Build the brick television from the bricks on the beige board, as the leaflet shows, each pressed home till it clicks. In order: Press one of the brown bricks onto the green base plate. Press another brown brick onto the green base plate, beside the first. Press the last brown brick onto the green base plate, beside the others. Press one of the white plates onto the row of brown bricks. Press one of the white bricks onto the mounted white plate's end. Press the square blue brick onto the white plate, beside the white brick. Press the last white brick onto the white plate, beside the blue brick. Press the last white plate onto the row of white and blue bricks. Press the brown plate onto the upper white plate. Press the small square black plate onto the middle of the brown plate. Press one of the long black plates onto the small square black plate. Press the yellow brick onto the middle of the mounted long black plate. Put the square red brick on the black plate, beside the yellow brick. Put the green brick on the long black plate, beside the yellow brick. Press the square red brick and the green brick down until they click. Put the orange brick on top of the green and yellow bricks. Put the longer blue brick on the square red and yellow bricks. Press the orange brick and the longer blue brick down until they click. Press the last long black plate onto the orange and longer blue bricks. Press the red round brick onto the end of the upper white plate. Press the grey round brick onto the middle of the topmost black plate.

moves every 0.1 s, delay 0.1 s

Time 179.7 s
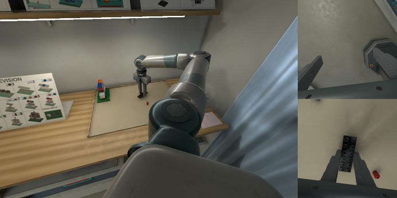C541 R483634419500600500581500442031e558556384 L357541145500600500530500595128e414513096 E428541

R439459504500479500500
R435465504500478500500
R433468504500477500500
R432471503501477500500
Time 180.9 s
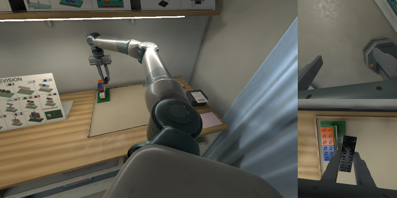C541 R417607424500600499599500516031e495548392 L357541145500600500530500595128e415513095 E428541

R475505502501491501500
R488506501
R495505500
hold
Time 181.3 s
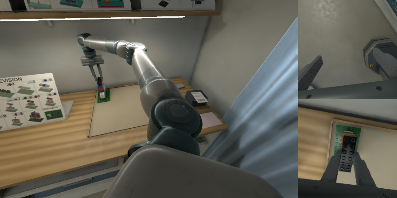C541 R406608425500600500596500529031e483548389 L358541145500600500530500595128e415513095 E428541

hold
R501500500
hold
hold
hold
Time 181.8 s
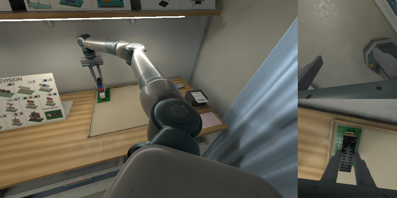C541 R406609425500600500596500529031e483548389 L358541145500600500530500595128e415513095 E428541

R501502498
R502505498500500501500
R502505498
R502504499
R501503499
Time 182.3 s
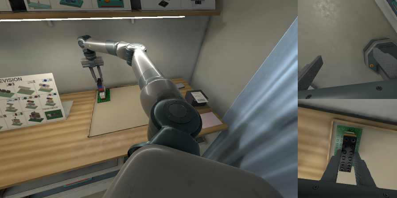C541 R406611425499600500596501529031e484549390 L358541145500600500530500595128e415513095 E428541

R501504499
R502508500
R503514500500500499500
R503518501499500498500
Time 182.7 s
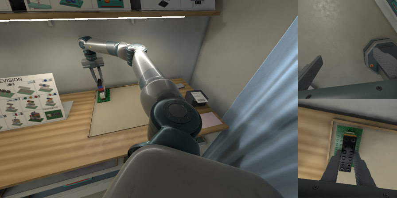C541 R406612425499600500596501529031e484550390 L358541145500600500530500595128e415513096 E428541

R504522501
R504523502
R504521502
hold
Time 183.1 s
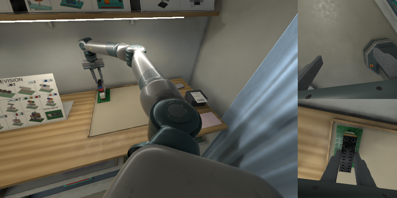C541 R405614426499600500596501529031e483551391 L357542145500600500530500595128e415513097 E428541

hold
R502508501500500499500
R501501499500500500500
R501499499
R501499499500500500515
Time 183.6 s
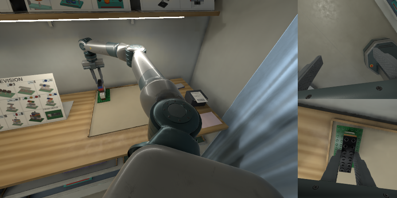C541 R406613425499600500596501529031e484550390 L357542145500600500530500595128e415513096 E428541

R501499499500500500511
hold
hold
R502497499
